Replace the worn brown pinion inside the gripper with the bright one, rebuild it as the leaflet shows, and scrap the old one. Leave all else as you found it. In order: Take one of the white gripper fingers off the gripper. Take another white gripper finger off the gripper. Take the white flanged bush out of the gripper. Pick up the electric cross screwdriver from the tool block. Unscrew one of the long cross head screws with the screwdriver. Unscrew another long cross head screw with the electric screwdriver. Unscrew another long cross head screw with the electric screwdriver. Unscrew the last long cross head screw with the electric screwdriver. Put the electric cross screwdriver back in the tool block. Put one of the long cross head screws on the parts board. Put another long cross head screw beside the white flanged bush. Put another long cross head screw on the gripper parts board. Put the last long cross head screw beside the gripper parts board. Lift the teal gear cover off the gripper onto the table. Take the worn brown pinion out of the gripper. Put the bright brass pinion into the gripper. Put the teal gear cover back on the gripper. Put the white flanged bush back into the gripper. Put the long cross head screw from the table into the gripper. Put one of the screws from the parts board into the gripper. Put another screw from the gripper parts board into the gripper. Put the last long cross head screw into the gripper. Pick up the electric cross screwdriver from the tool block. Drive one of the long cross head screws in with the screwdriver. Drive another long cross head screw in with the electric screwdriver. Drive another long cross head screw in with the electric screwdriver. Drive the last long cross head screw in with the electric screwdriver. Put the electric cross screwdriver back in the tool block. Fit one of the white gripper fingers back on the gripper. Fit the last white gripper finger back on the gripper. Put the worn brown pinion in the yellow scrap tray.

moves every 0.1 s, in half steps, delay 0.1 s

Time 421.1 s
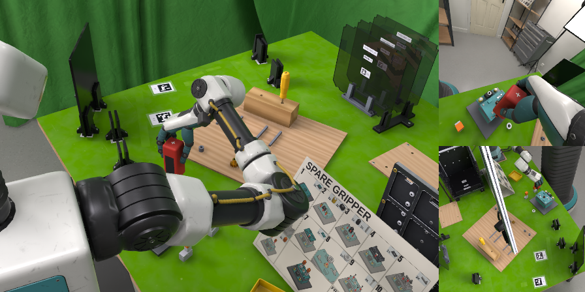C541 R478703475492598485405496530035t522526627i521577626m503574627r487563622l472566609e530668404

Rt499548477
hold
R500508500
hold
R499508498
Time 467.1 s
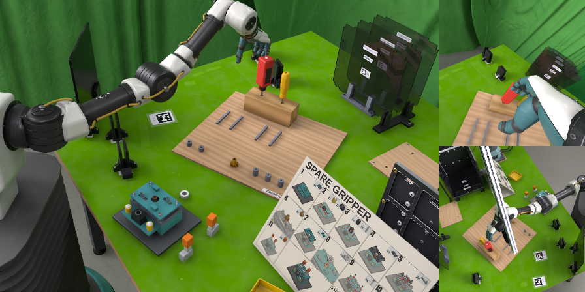C541 R530702602487598515570498571077t515501624i521592625m504593625r487593622l473592608e459688537

Re499476486
Re499474486
Re496470486
Re496468486
Re495466488
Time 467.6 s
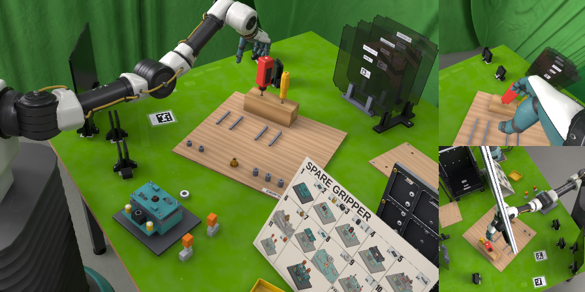C541 R530702602487598515570498571077t515501624i521592625m504593625r487593622l473592608e458683533

Re497464489
R496496495e496462491
Re495462493
Re497462494
Re496464495
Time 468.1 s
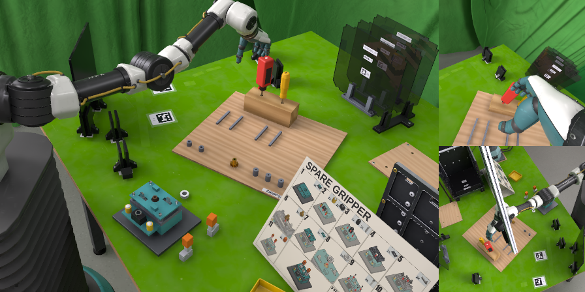C541 R530702602487598515570498571077t515501624i521592625m504593625r487593622l473592608e457675530

Re495464497
Re497466498
R493494496e497466498
Re497470501
Re497472501
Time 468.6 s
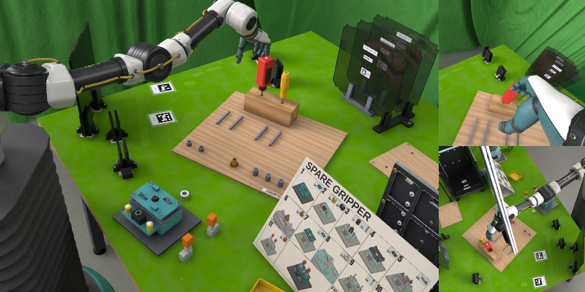C541 R530702602487598515570498571077t515501624i521592625m504593625r487593622l473592608e456667529

hold
R496492495e499480502
Re499482502
hold
hold
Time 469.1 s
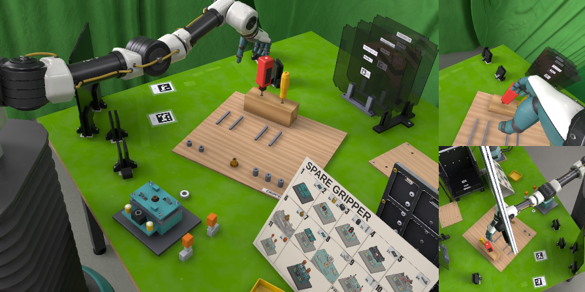C541 R530702602487598515570498571077t515501624i521592625m504593625r487593622l473592608e456663529

hold
hold
R479494497501496498500
R460494498499492497500
R440498496498488496500
R428496498498484496500
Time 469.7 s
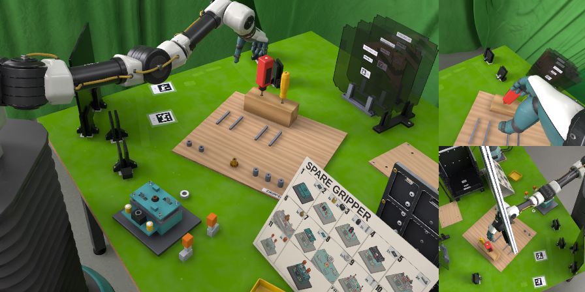C541 R527702602488598514568498573077t515501624i521592625m504593625r487593622l473592608e456670526

R418498499496482495500
R416498502496482495500
R415498504496482495500
R415496507498480496500
R415498507498480496500
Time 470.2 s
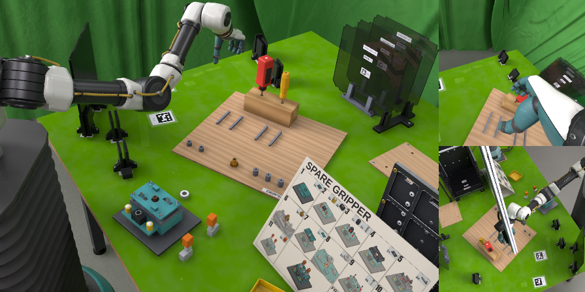C541 R508703602491599510557497582077t515501624i521592625m504593625r487593622l473592608e455686517

R416500505495480497500
R416504505495482497500
R414506506496482495500
R415504507498482496500
R415502507498480496500
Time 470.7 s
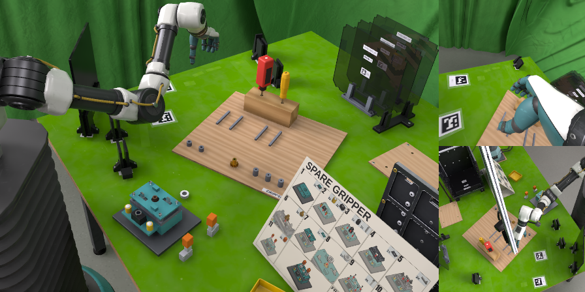C541 R487704604494600505542498591077t515501624i521592625m504593625r487593622l473592608e451695515

R417500508496480495500
R418500506496482495500
R418498506496482495500
R419500504496482495500
R434500503498484496500
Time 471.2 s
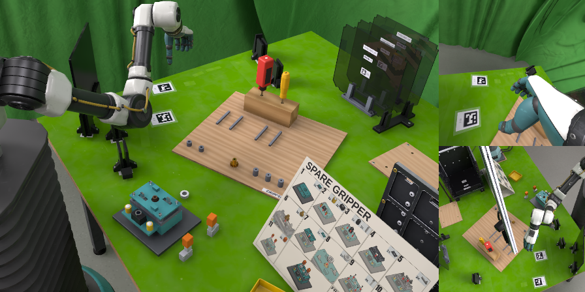C541 R466706606498600502527499596077t515501624i521592625m504593625r487593622l473592608e441702519

R451500502498488496500
R472498500
hold
R497496498
hold
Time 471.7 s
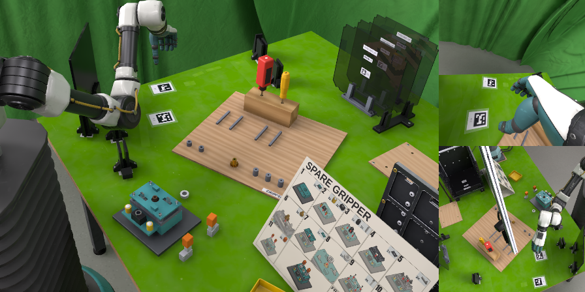C541 R456706606500600500519500598077t515501624i521592625m504593625r487593622l473592608e434705522

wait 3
R500496500
hold
R500494500
hold
hold
